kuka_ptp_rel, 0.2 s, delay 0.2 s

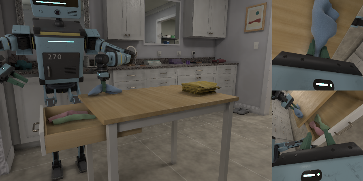R joints 88 65 -74 96 -48 54 -52, 510 -239 890, 10 83 -55, 88 -33 -34, 43. L joints 84 49 -75 118 -113 91 -25, 419 219 795, -1 1 -100, -100 0 1, 16. Torso joints 405. Base. Camera 1630 -150 1017, -87 45 -18, 46 89 -1

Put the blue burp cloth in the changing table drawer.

R: GRIP(42.3)
L: PTP_REL {A1 1.04, A2 0.04, A3 0.84, A4 0.63, A5 1.38, A6 1.32, A7 0.34}
L: GRIP(14.9)
